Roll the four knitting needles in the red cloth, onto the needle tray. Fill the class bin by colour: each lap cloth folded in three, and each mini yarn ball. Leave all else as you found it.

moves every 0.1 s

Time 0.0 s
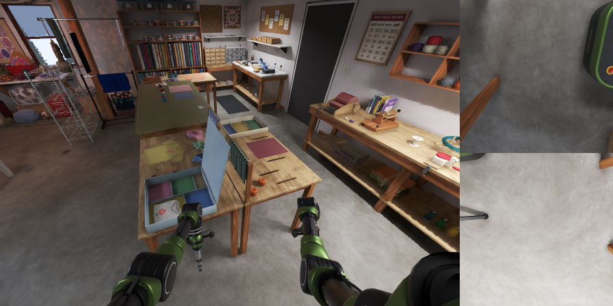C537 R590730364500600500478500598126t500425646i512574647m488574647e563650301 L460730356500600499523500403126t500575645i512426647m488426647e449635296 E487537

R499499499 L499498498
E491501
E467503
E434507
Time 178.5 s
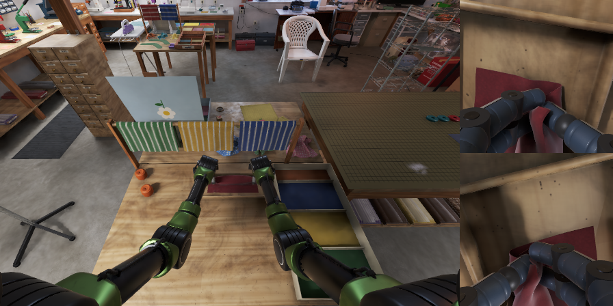C548 R533713389500600498488498401000t500492645i512503646m488505647e546650286 L473713389500600499492501600000t500510645i512498646m488495648e454648288 E500548

hold
hold
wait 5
R500499498502500500500 L500499498502500500500
R500499496505500500500 L500499496505500500500
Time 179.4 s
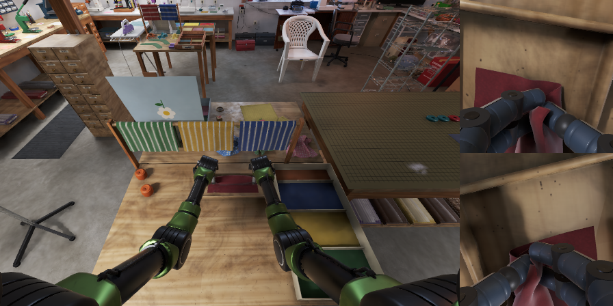C548 R533713388500600499488499401000t500492645i512503646m488505647e546650286 L473713389500600500492500600000t500510645i512498646m488495648e454649287 E500548

R499499493509500499500 L500499493509500500500
R499499491512500498500 L501499490512500501500
R499499490513500498500 L501499489513500501500
R499499490514500498500 L501500489514500501500
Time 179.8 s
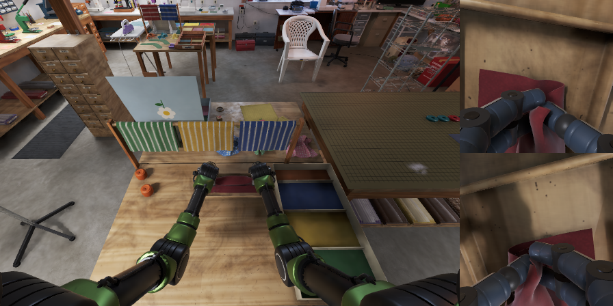C548 R533713386502599512488513402000t500492645i512503646m488505647e547654278 L473713386499599513493487599000t500510645i512498646m488495647e453653279 E500548

R499500490514500499500 L500500490514500501500
R499501490514500499500 L501500490514500501500
R499500490515500498500 L501500490515500501500
R498500489515500498500 L501500489515500501500
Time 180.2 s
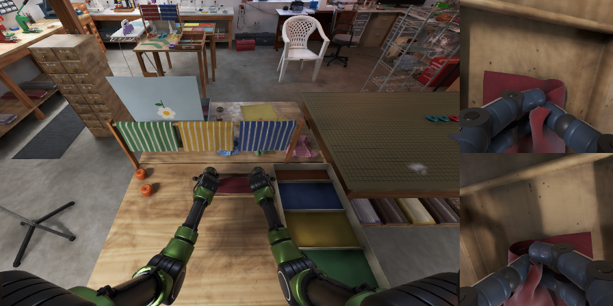C548 R533713384504596529488529405000t500492645i512503646m488505647e548658268 L474713384498596529493471595000t500510645i512498646m488495647e451657269 E500548

R498500489515500498500 L501500489515500501500
R499500489514500498500 L501500490514500501500
R499500491512500499500 L501500491512500501500
R499500493509500499500 L501500493509500501500
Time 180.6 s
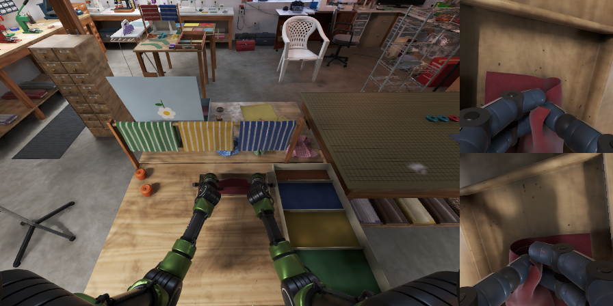C548 R532713381506590543489544411000t500492645i512503646m488505647e549660259 L474713381497590544493456590000t500510645i512498646m488495647e450659260 E500548

R499500496506500499500 L501500496506500500500
hold
hold
L500499499
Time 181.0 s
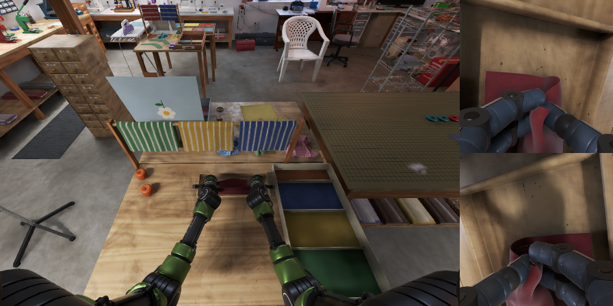C548 R532713381506588547489547412000t500492645i512503646m488505647e550660257 L474713381497588547493453588000t500510645i512498646m488495647e449660258 E500548

hold
hold
hold
hold
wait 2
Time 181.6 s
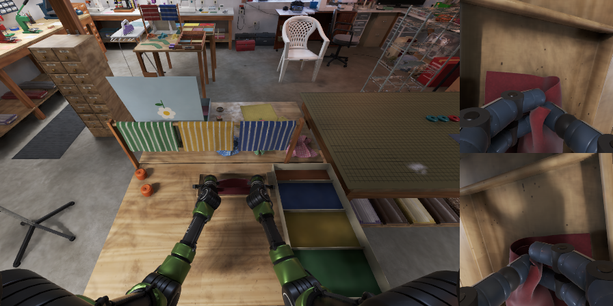C548 R532713381506588546489547412000t500492645i512503646m488505647e550660256 L474713381497588547493453588000t500510645i512498646m488495647e449660258 E500548

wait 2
R500499500498500501500t500510495i500495497m500491496 L500499500498500500500t500490495i500506496m500509495
R501499501496500501500t500500498i500505499m500502498 L500499501496500500500t500499498i500495499m500498498
R501498502493500501500t500490500i500515501m500513500 L499498502493500500500t500509500i500484500m500487499
R501497503491500501500t500486500i500517501m500516499 L498498502491500499500t500512501i500481501m500485500
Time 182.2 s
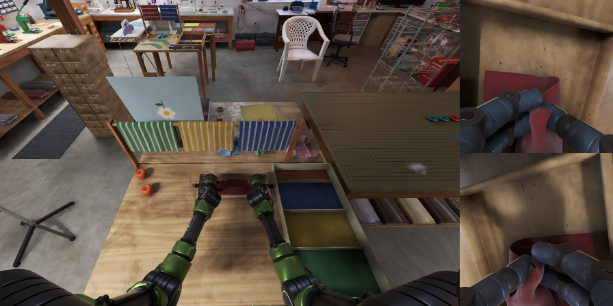C548 R533713381506590543489543411000t500490644i512507645m488507646e549660258 L474713381497590544493456590001t500511644i512494646m488492646e449659260 E500548

R501496503490500501500t500487501i500515501m500515500 L498497503490500499500t500512501i500484501m500486500
R501496503490500501500i500508500m500508500 L498496503490500499500m500492500
R501496502491499501500t500498500i500503500 L498496503490500500500t500502500i500497500m500497500
R502495502492499501500 L498495502491500499500
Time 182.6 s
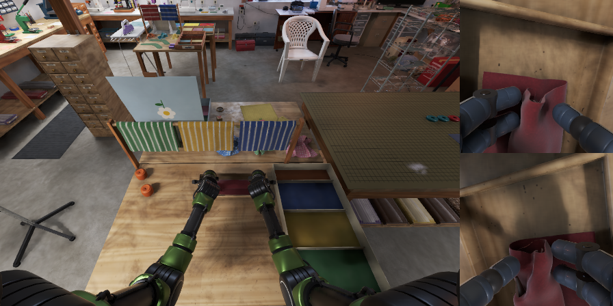C548 R533712382504594532489533406026t500478645i512521646m488521646e549659263 L473712382498594533493467594027t500522645i512479647m488479646e450658265 E500548

R503495502492500501500 L498495502492500499500
R503493503492500501500 L497494502492500499500
R502491503490500501500 L497491503491500500500
R502488503489500501500 L496488503490500500500
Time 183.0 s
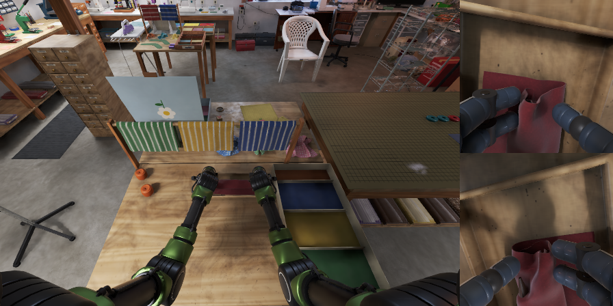C548 R534710383503597523489523403026t500478645i512521646m488521646e548658268 L473711383499597523492476597026t500522645i512479647m488479646e451657269 E500548

R503485504489500501500 L497485504489500499500
R503485504489500502500 L497484503489500499500
R503486503491500501500 L498485503490500499500
R502489502493500501500 L498488502492500500500
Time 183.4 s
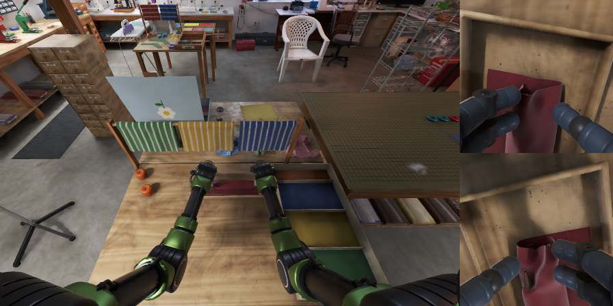C548 R535706384502599511488511401026t500478645i512521646m488521646e547655275 L472706384500599511492489599026t500522645i512479647m488479646e452654276 E500548

R502492500
hold
R500498499499500500500
R500499499
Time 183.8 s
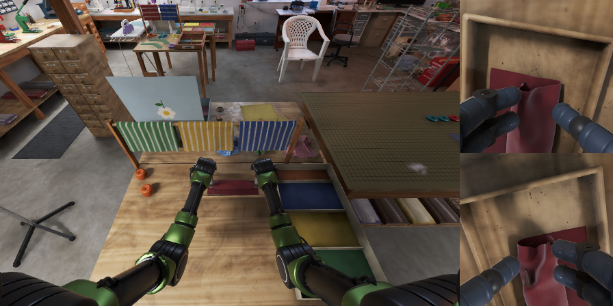C548 R535704384501600507488507401026t500478645i512521646m488521646e547654277 L471704384499600507492493599026t500522645i512479647m488479646e452653278 E500548

hold
hold
hold
hold
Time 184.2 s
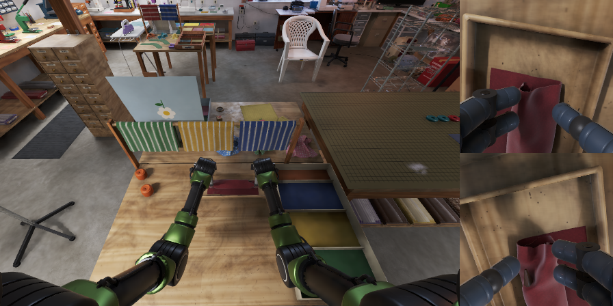C548 R535704384501600507488507401026t500478645i512521646m488521646e547654277 L471704384499600507492493599026t500522645i512479647m488479646e452653278 E500548

hold
hold
hold
hold
